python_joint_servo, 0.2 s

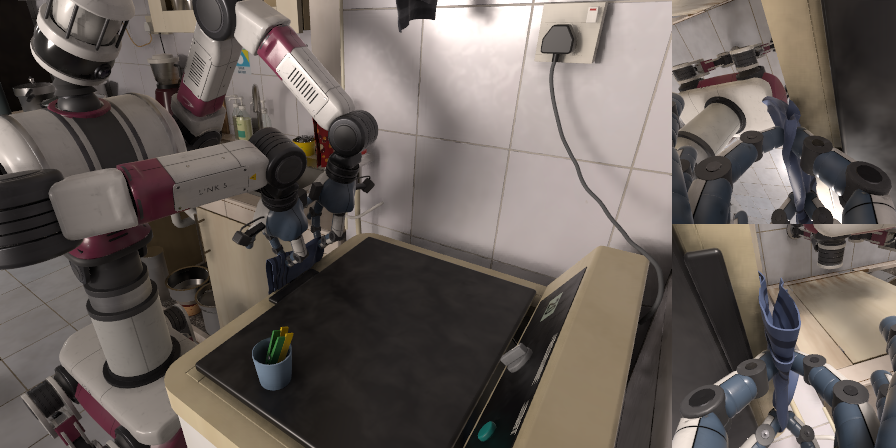R joints 112 2 87 79 -63 -79 -102, 486 131 40, -24 23 -94, -97 2 25, 0, tips 0 -11 146, 23 78 145, 0 6 149, -23 78 145. L joints 157 -5 -6 101 14 -64 149, 495 226 40, -30 -9 -95, 90 -35 -25, 0, tips 0 11 144, 23 -80 144, 0 -5 146, -23 -78 145. Torso joints 157. Camera 988 -352 459, -55 70 -46, 80 60 -3
right.servo_j([1.952, 0.040, 1.519, 1.387, -1.091, -1.387, -1.777])
right.gripper.move(0.000)
right.move_thumb(0.000, -0.011, 0.146)
right.move_index(0.023, 0.078, 0.145)
right.move_middle(0.000, 0.006, 0.149)
right.move_ring(-0.023, 0.078, 0.145)
left.servo_j([2.740, -0.093, -0.103, 1.763, 0.237, -1.109, 2.607])
left.gripper.move(0.000)
left.move_thumb(0.000, 0.011, 0.144)
left.move_index(0.023, -0.080, 0.144)
left.move_middle(0.000, -0.005, 0.146)
left.move_ring(-0.023, -0.078, 0.145)
torso.move(0.157)

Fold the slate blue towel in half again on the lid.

right.servo_j([1.948, 0.029, 1.513, 1.315, -1.110, -1.403, -1.827])
right.move_thumb(0.000, 0.007, 0.138)
right.move_index(0.023, 0.077, 0.145)
right.move_middle(0.000, -0.022, 0.132)
left.servo_j([2.704, -0.091, -0.105, 1.690, 0.249, -1.110, 2.615])
left.move_thumb(0.000, -0.020, 0.125)
left.move_index(0.023, -0.080, 0.145)
left.move_middle(0.000, 0.037, 0.111)
